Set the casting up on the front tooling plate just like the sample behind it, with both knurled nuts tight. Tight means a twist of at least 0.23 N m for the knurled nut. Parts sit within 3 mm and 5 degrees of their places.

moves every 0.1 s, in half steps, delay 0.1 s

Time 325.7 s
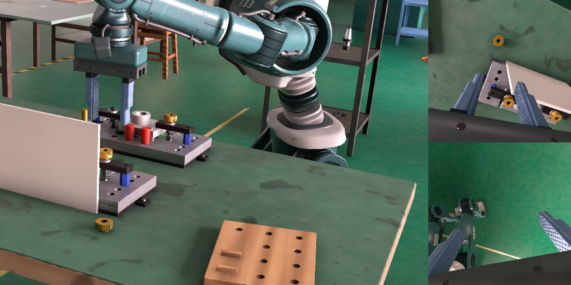C519 R464571777500600500480500598110e518550818 L463590522501600501402500520046e525556558

L500606470498476501500
L500610484498486501500
L502602492498494501500
L502590499
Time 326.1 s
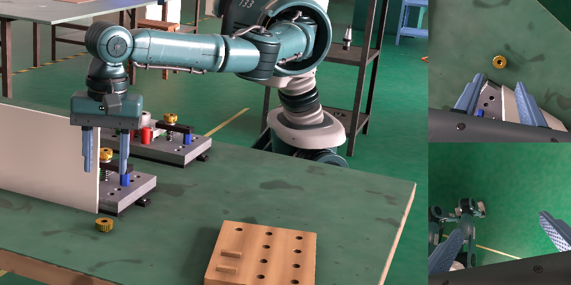C519 R464571777500600500480500598110e518550818 L463611515501600500400501500046e524563558

L501568502
L501546502
L500522500
L500506500
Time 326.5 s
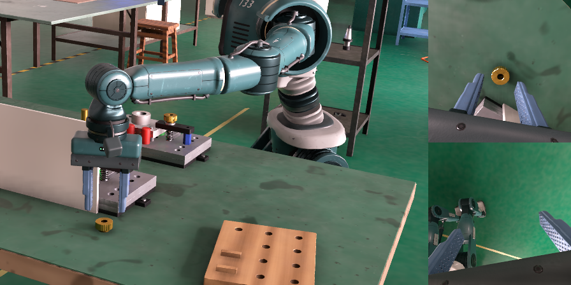C519 R464571777500600500480500598110e518550818 L464626515501600500400501499046e525569557

hold
hold
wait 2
L502500499
hold
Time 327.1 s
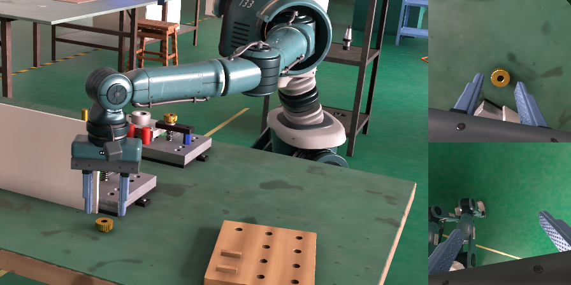C519 R464571777500600500480500598110e518550818 L464627515500600500400500499046e526569557

hold
hold
L497516499
L496530500500498500500
L496532500
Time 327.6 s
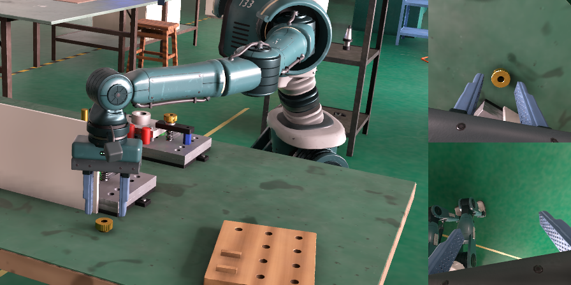C519 R464571777500600500480500598110e518550818 L464628515500600500400500499046e525570557

L497524499
L500514500
hold
hold
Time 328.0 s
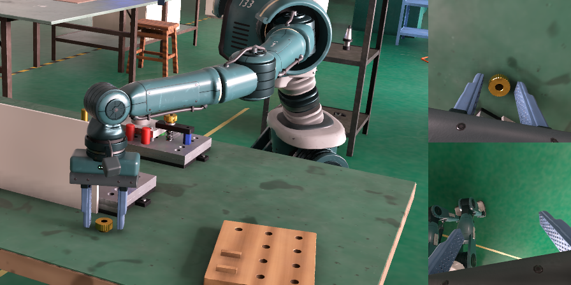C519 R464571777500600500480500598110e518550818 L463634515500600500400500499046e524572558

L500500500500500500460
L500500500502500499460
L500500500502500499460
L500500500500500500467
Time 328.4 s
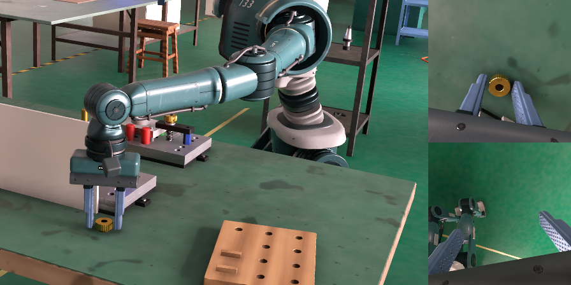C519 R464571777500600500480500598110e518550818 L463634515501600500400501499033e524572558

hold
hold
hold
hold
L500476500
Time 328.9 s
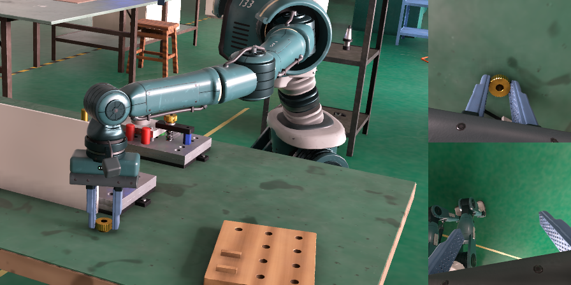C519 R464571777500600500480500598110e518550818 L463634515501600500400501499029e524572558

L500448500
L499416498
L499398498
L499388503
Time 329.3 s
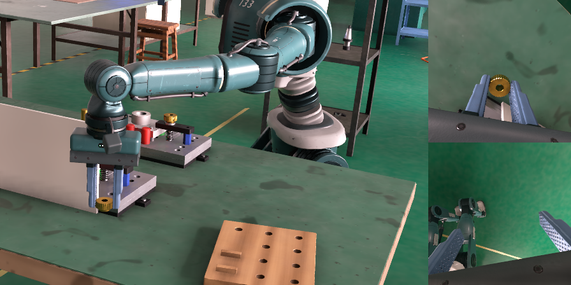C519 R464571777500600500480500598110e518550818 L463621514500600500400500498029e524568558

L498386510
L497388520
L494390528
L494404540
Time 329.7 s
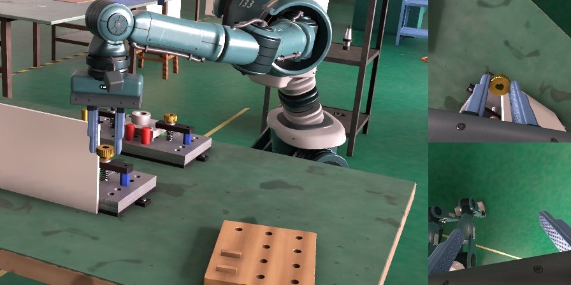C519 R464571777500600500480500598110e518550818 L463597517500600500400500498020e523559558

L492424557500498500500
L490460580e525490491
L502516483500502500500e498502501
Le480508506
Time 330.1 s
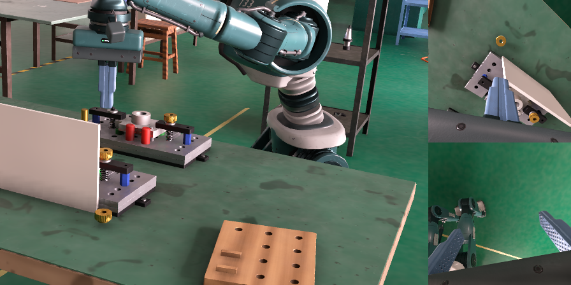C519 R464571777500600500480500598110e518550818 L461584529500600499400500498000e525554558

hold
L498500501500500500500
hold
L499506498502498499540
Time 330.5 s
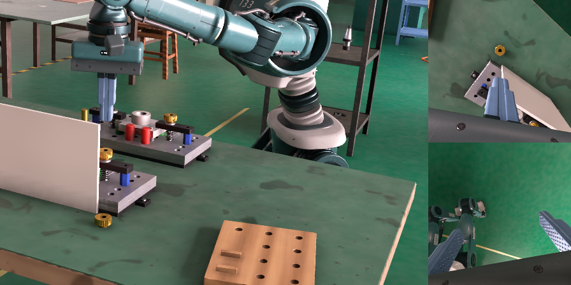C519 R464571777500600500480500598110e518550818 L462587522500600500400500498000e523555559

L500522496506492499540
L502540495512486501540
L502560492517478502539
L502576492521474505500
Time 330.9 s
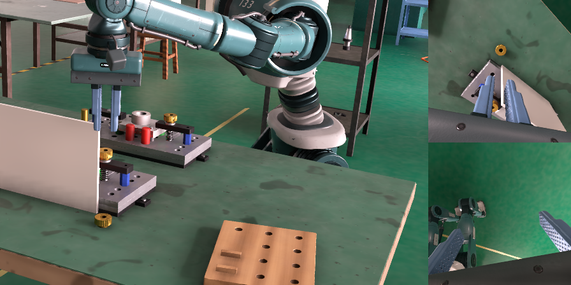C519 R464571777500600500480500598110e518550818 L462593521500600506400501491021e522556559

L501592493521474505500
L500600496518478504500
L499600498510488502500
L501590497503494501500
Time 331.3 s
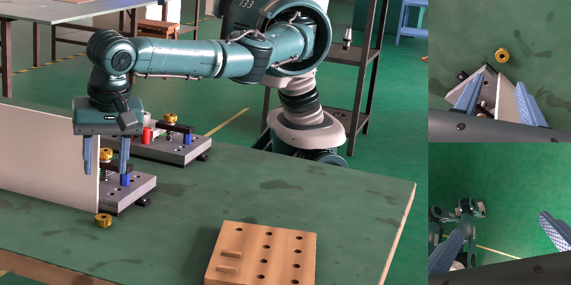C519 R464571777500600500480500598110e518550818 L462613520495598520403501474046e520564559

L501570497
L499546498500500500500
L498522501
hold
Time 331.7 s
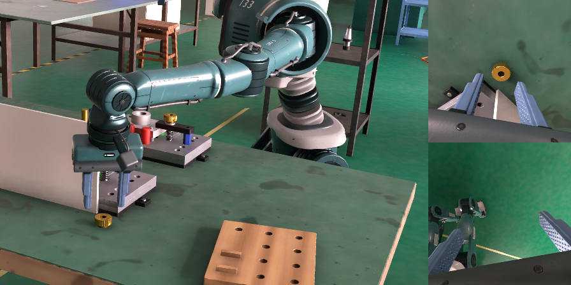C519 R464571777500600500480500598110e518550818 L462626519495598520404501473046e520570560

hold
hold
L499518498
L498534496
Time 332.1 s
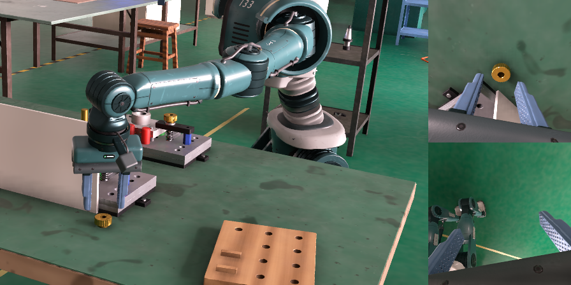C519 R464571777500600500480500598110e518550818 L462626519495598520404501473046e520571560

L499538498
L500530500
L500516500
hold
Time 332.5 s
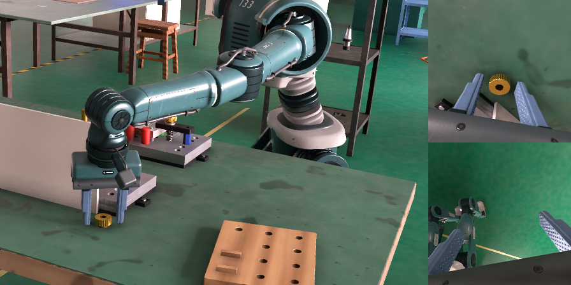C519 R464571777500600500480500598110e518550818 L462633519495598520404501473046e518574561

L500500500
L500500500500500500460
L500500500500500500460
L500500500500500500460
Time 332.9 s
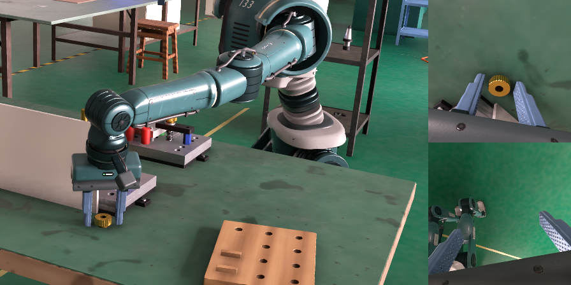C519 R464571777500600500480500598110e518550818 L462634519495598520404501473039e518574561

L500500500500500500466
hold
hold
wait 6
L498480501
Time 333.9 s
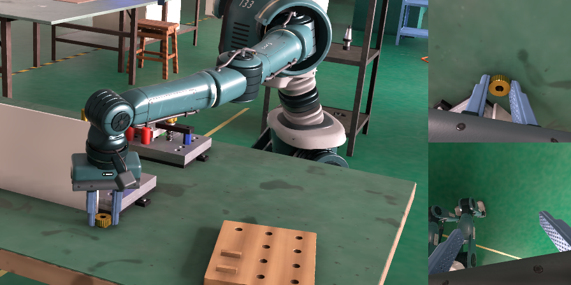C519 R464571777500600500480500598110e518550818 L462634519495598520404501473029e518574561

L497454499
L499422498
L500402500
L500390500
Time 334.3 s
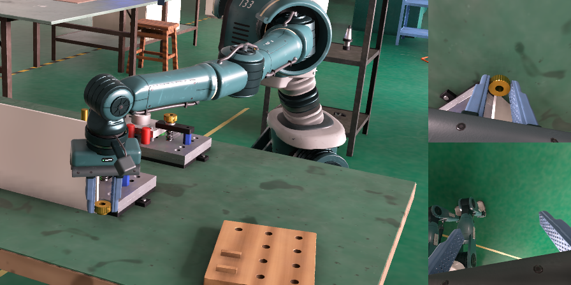C519 R464571777500600500480500598110e518550818 L462625519495598520404501473029e518570560

L498388501
L498390505
L499392512500502500500
L500396521
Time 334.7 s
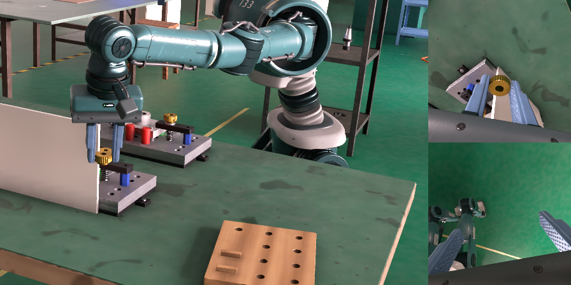C519 R464571777500600500480500598110e518550818 L461601519495598520404501473029e516559562

L498402530
L494432548500502500500
L494466560
L494488569502502499500
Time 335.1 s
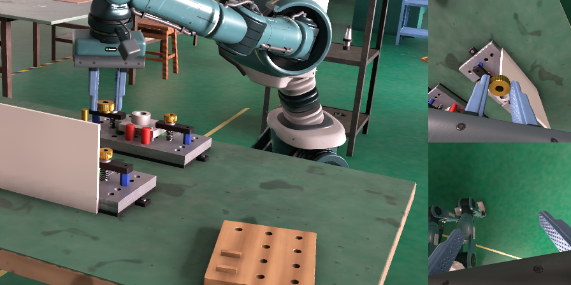C519 R464571777500600500480500598110e518550818 L461582526495598519403500474029e517552562

L491500589503504501500
L490510605
L492518608502504499500e534520487
L490524609502504499500e525514491
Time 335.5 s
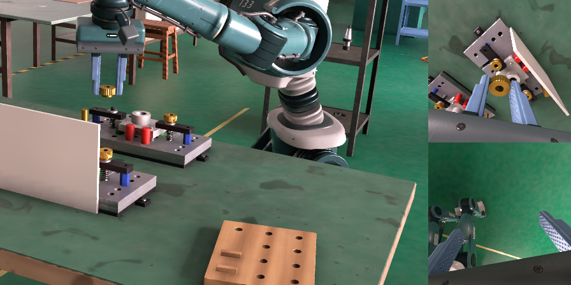C519 R464571777500600500480500598110e518550818 L459581543495598519403500476029e527557557

L489528608502504499500
L490528609503504501500
L489528610503504501500
L487528611503504501500
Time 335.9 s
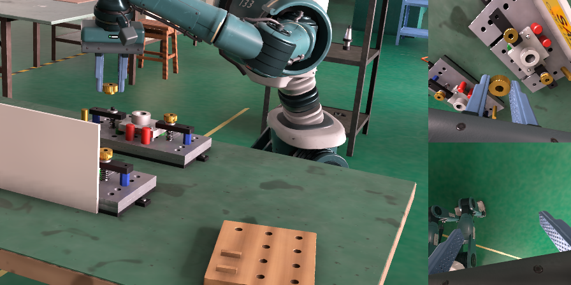C519 R464571777500600500480500598110e518550818 L457586566496598519402500479029e530559556

L488528613502504499500
L489526610502504499500
L488526609
L488526609500504500500
